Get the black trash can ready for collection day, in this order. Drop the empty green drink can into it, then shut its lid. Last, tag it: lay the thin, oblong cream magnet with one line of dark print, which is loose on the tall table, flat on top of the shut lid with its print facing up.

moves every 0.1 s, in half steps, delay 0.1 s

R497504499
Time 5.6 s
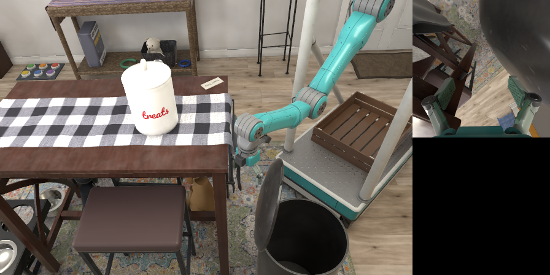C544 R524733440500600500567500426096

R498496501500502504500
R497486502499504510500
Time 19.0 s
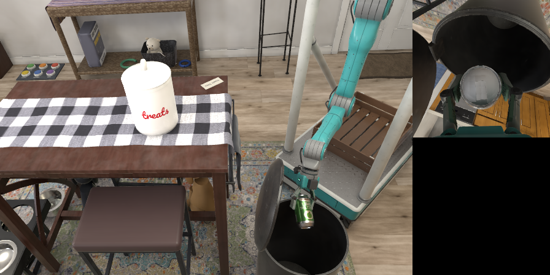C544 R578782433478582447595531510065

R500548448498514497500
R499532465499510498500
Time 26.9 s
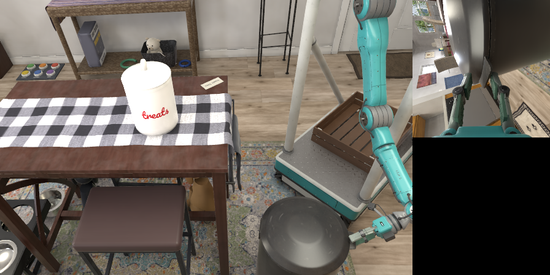C544 R624793404412544481542590509036

R529502508
R521500508
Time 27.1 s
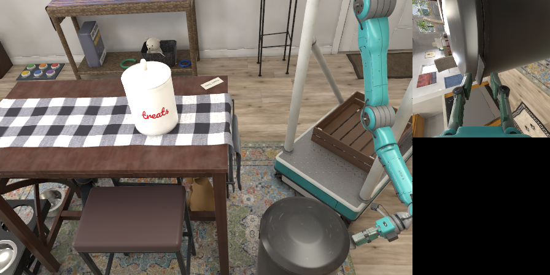C544 R628794405412543482542590510036

R512500504
hold
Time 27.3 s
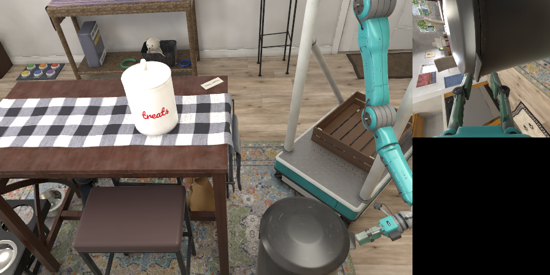C544 R630793406412543482542590510036

hold
hold
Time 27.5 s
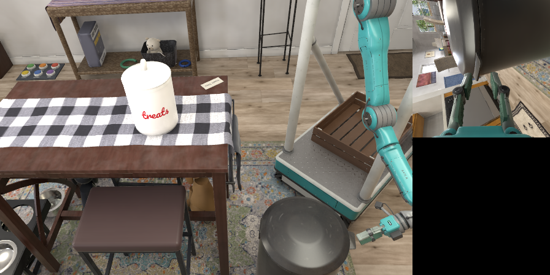C544 R630793406412543482542590510036

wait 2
R497500502
hold
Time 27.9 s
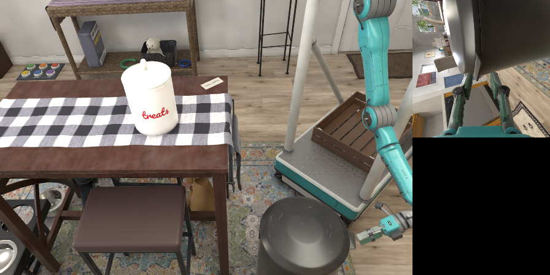C544 R630793406412543482542590510036

hold
hold
R498498511492504495526
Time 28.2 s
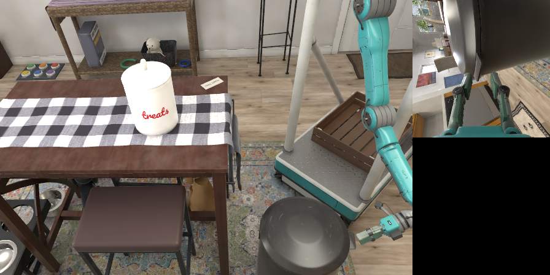C544 R630793406412543482542590510036

R496490527486512490500
R490480547477520482500
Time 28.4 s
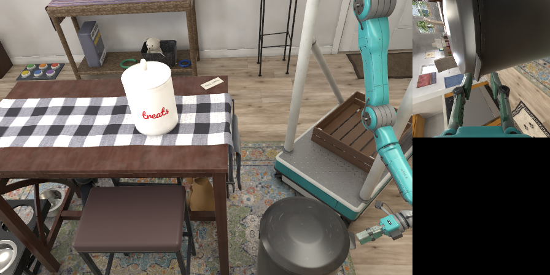C544 R630793406412544482543590508036

R484470560466528477500
R474466571462534474500
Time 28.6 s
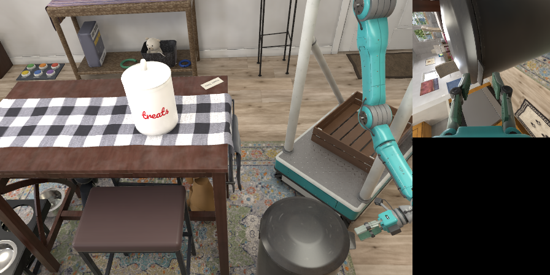C544 R630790411414548484549587497050

R466464576459538474500
R455460578459540476500
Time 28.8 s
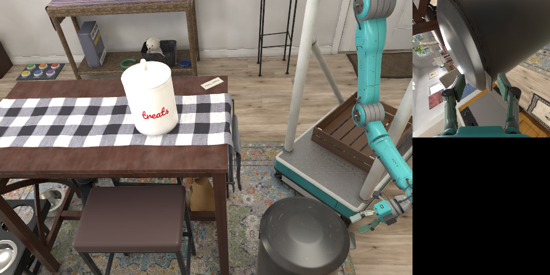C544 R627786419417555487556580479062

R447458577460542478500
R440460574460542478500
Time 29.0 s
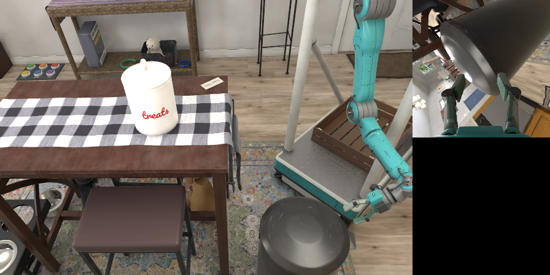C544 R622780430422562490559566453062

R436460574461542480500
R432458572460544483500
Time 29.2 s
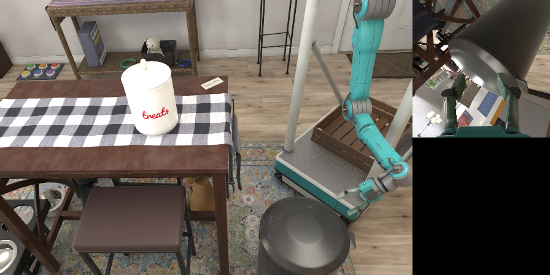C544 R615776438426567492555553435062

R431458570461544484500
R431460570463544486500
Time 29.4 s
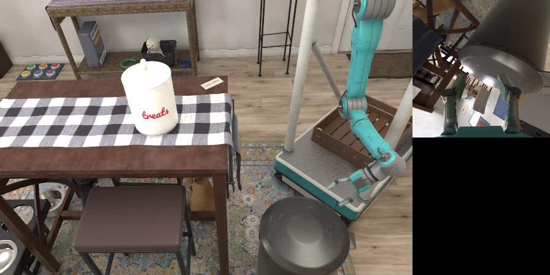C544 R610772444429570493549542424062

R432460572464544488500
R432460572464542488500
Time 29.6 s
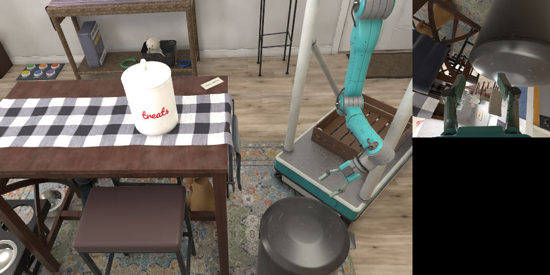C544 R603767451432573494538527411062

R431458570465542489500
R431458570465544489500
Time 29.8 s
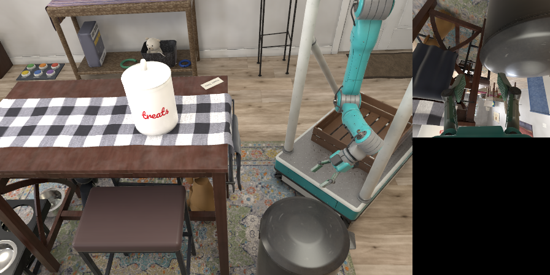C544 R596762459435576494524512404062

R432458572463546490500
R432458572463546490500
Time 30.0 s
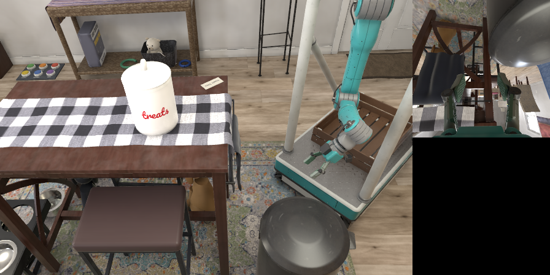C544 R588757467438578493508498400062

R434460571465544489500
R434460571466546491500
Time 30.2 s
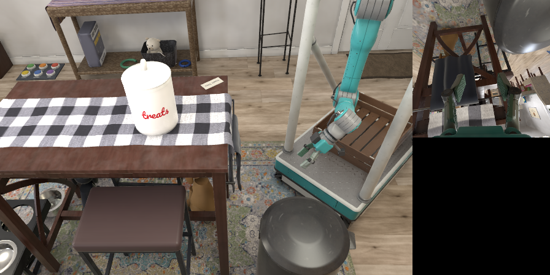C544 R581752475440579493490483402062

R432458572464546492500
R432458572464546492500
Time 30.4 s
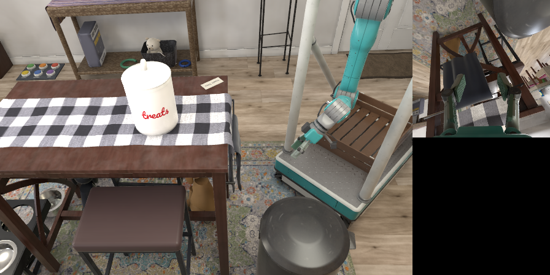C544 R574747483442581492473471408062

R432460572466546491500
R432460572465546489500
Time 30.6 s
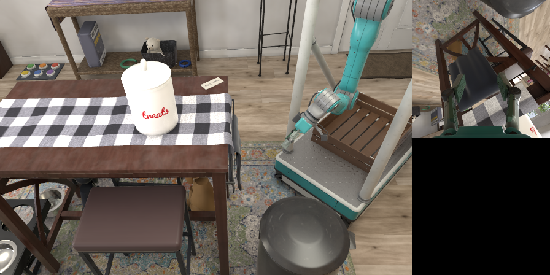C544 R565741493443582490453458422062

R432460572463546490500
R432460572466546491500
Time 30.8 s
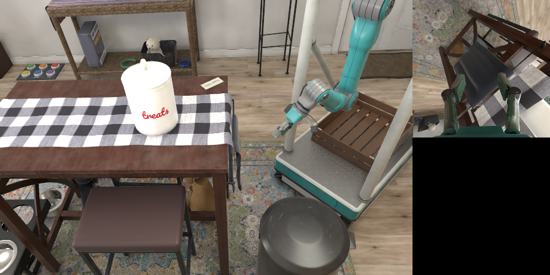C544 R558736501445582488439450438062

R433460574467544493500
R433462574465544494500
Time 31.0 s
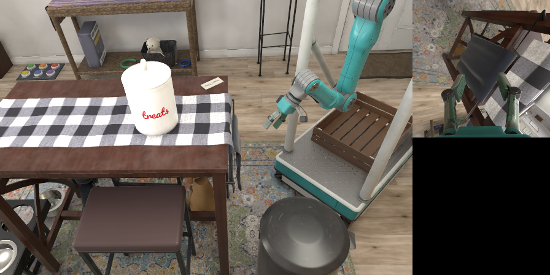C544 R553733507445583487430446452062

R433464574464544492500
R433462574466542491500
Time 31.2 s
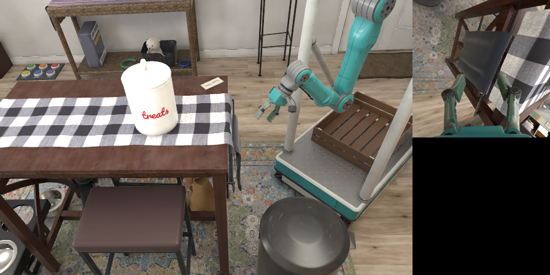C544 R546728515445582484423443472062

R434464575466542491500
R434466575466542491500
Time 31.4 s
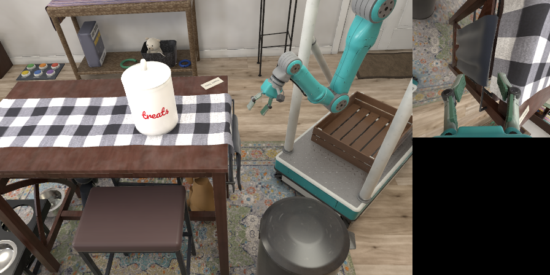C544 R539724524445582482418444493062

R434466578466540491500
R434466578463540490500
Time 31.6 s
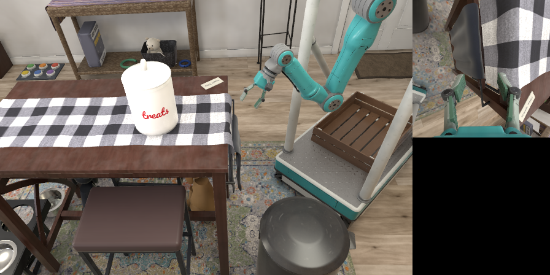C544 R532719532445581479416447514062

R435468577463540490500
R435470577464538488500
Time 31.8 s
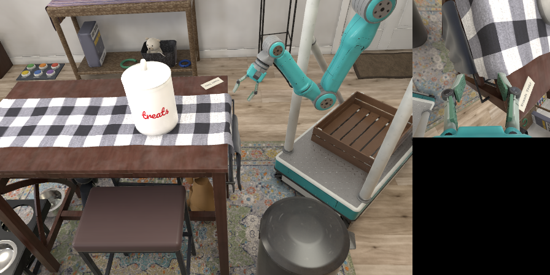C544 R525715541445580476418453533062

R435470577465536487500
R435470577465536487500
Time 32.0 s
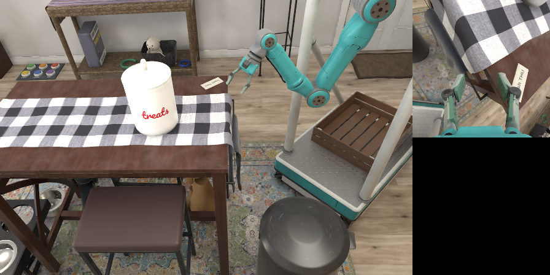C544 R517710551445579472424466555062

R438474573467534485500
R445478566469530484500
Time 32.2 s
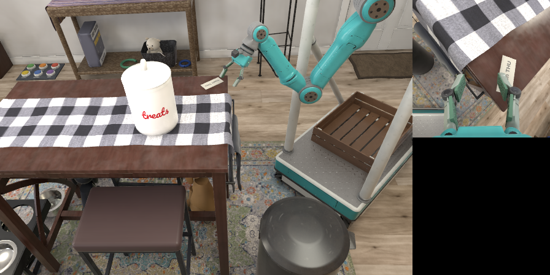C544 R510707560445578469430478568062

R454480558473526487500
R465486541482520490500
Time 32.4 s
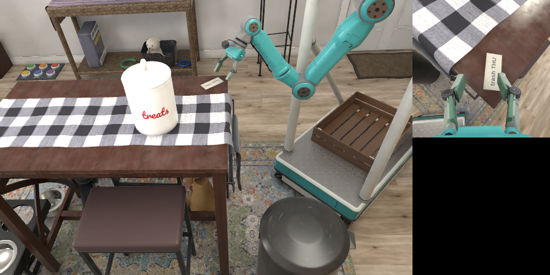C544 R505704567446577465437491577062

R476494525488512493500
R487500513
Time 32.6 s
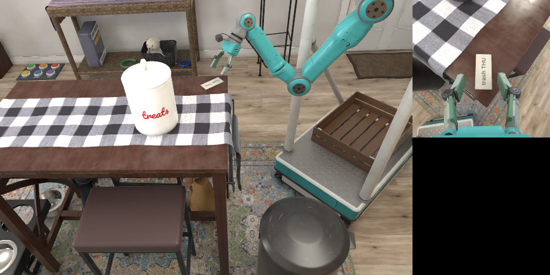C544 R502703570447577464441497581062

hold
hold
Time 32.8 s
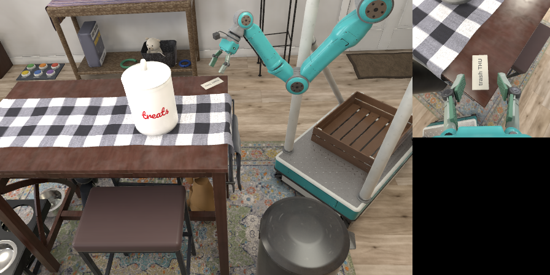C544 R501702572447576464443500582062

hold
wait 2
R496506498
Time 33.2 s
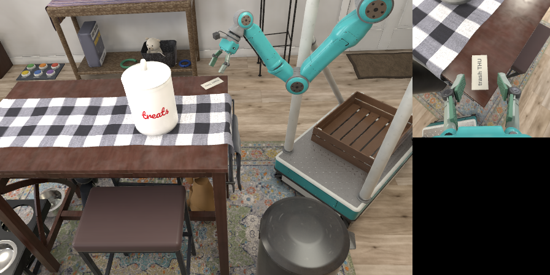C544 R501702572447576464443499582062

hold
hold
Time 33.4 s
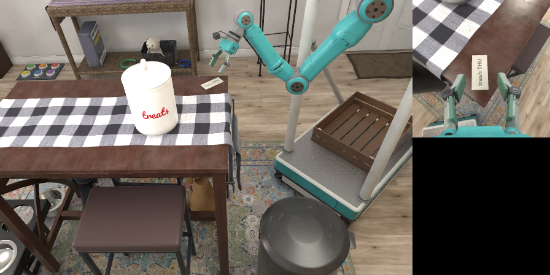C544 R501702571447576464443499582062

hold
R493512497
R487520491
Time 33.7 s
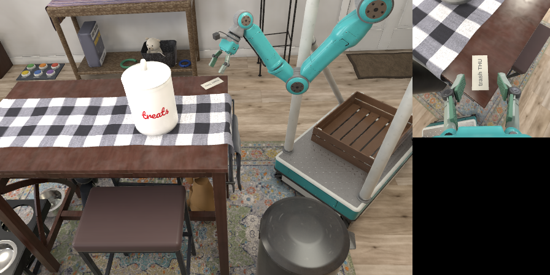C544 R501702571447576464443499582062

R481530486
R478538483500502500500
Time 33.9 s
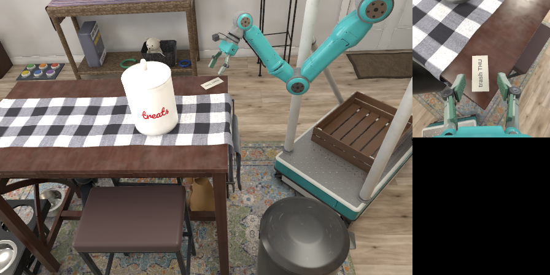C544 R499705570447576464443499582062

R478544483
R480542484
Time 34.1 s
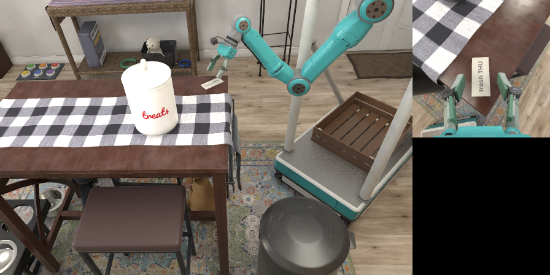C544 R497709568447577464444500583062

R485534491
R491528496
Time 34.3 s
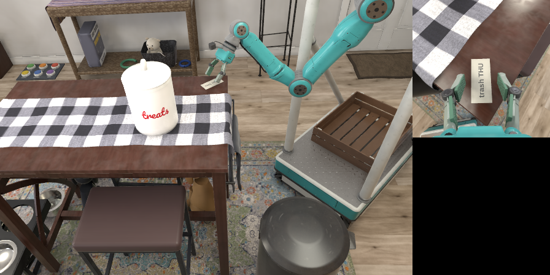C544 R495712567447577464444500583062

R494520499
R497514499
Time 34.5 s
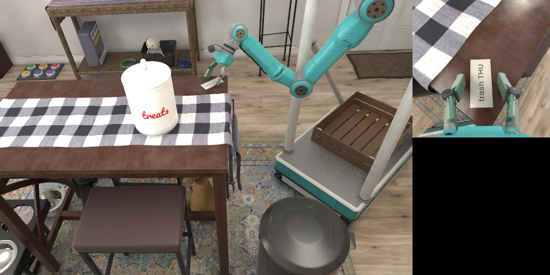C544 R495715566446576464444499583062

R497510499
hold
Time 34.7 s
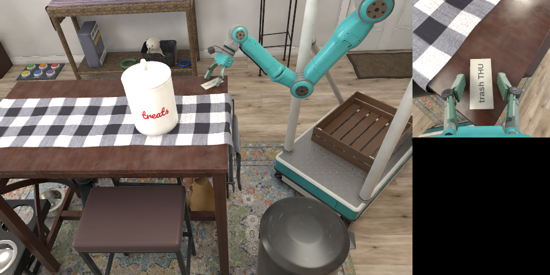C544 R495716566446576464444499583062

hold
R497506499500500500478
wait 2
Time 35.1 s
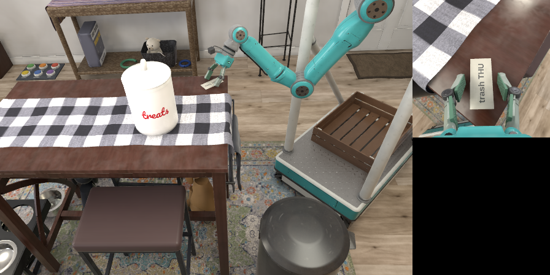C544 R495716566446576464444500583062

hold
hold
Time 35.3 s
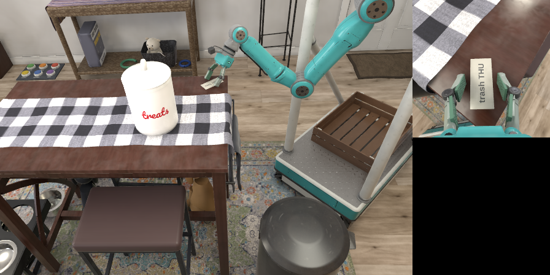C544 R495716566447576463443500582057

hold
hold
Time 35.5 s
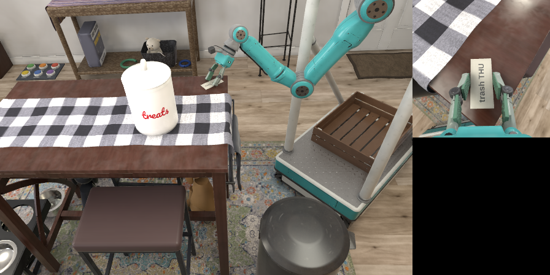C544 R495715566446576464444499583044

hold
R496508500500500500495
R496502500
R496492500
R496476500
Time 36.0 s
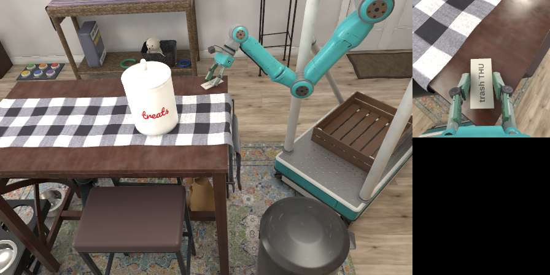C544 R495715566446576464444499583044

R498464501
R498456501
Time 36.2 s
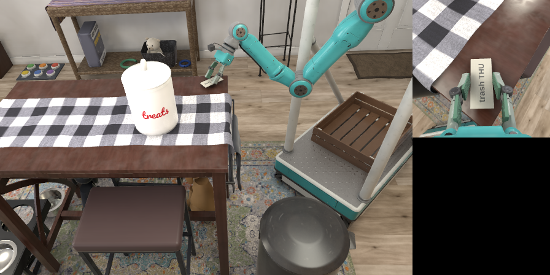C544 R495711566446576464444499583044

R496458500
R496470500
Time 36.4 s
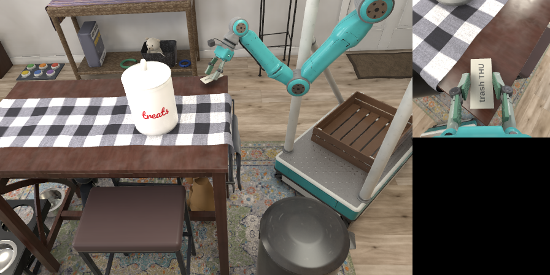C544 R495705566446576464444499583044

R497486499
R497496499
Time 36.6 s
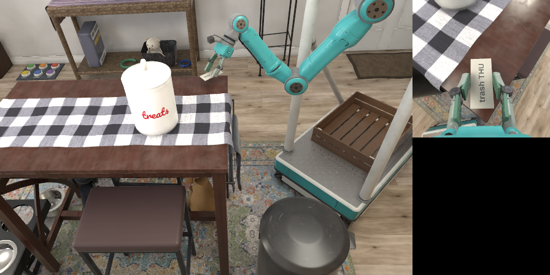C544 R495703566446576464444499583044

hold
hold
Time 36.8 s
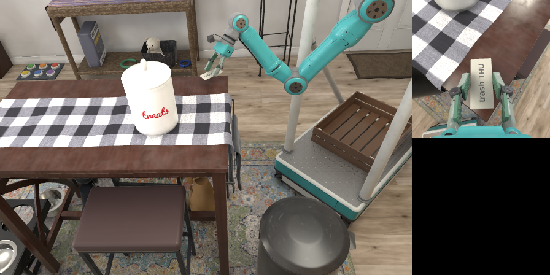C544 R495702566446576464444499583044

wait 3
R497504502
hold
R497504502
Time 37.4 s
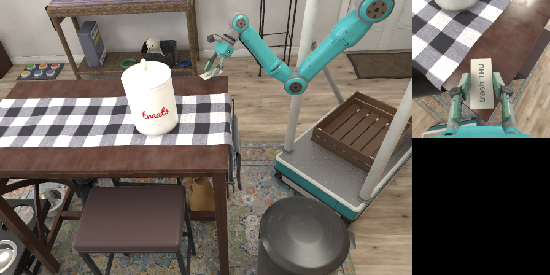C544 R495702566446576464444499583044

hold
hold
R506506487500498500500
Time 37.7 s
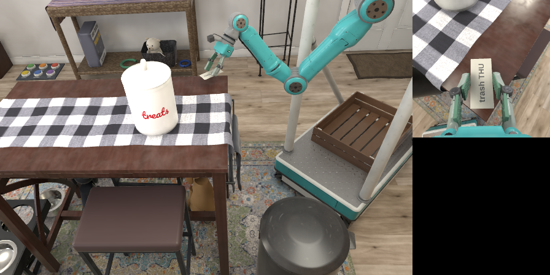C544 R495702567446576464444499583044

R518508469500494500500
R533510448500490500500
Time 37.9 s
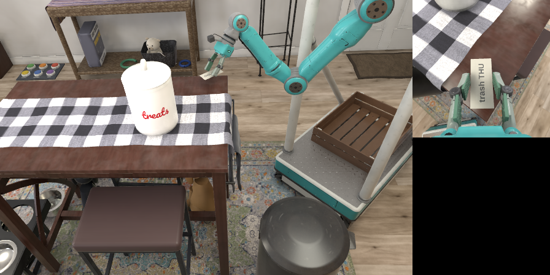C544 R495702565446576463443499582044

R547512429498486501500
R554512418497482502500
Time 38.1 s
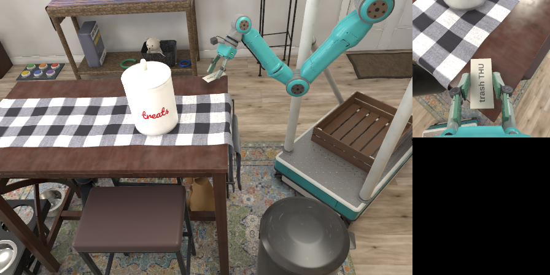C544 R499703560447576462440499580044

R557514414497480502500
R557516411497480502500
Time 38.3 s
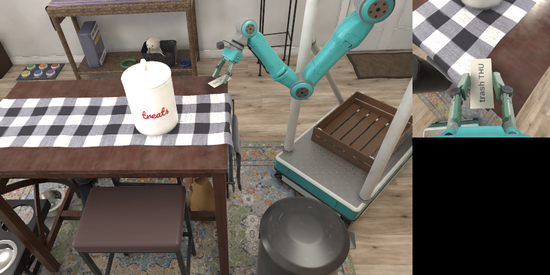C544 R505704551449575458435499576044

R557518411497482502500
R556522412498482501500
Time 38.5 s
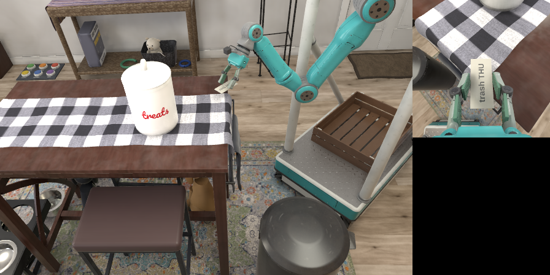C544 R512705541451574454430499572044

R554526411497482499500
R552532410497484499500
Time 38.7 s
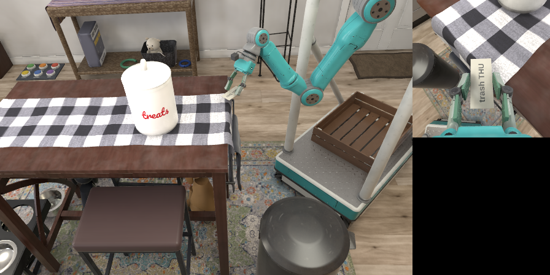C544 R520708529454573450425498566044

R548536412499484498500
R545542414499486498500
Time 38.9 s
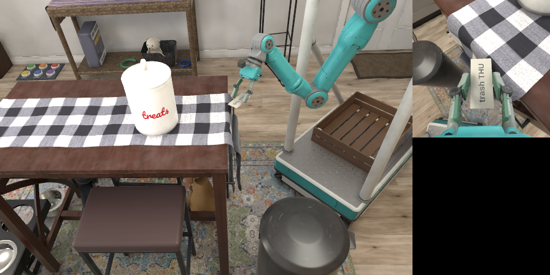C544 R524710522457573447422499562044

R543546415499486498500
R542550414501488497500
